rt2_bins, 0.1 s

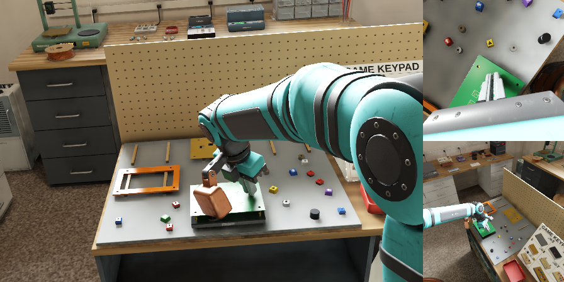R 720 -117 806, 13 -32 -94, -93 -38 0, 5. Base. Camera -30 287 1412, 81 -34 -49, -42 -91 -6

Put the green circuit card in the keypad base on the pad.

0 128 128 127 128 128 128 255 128 128 128
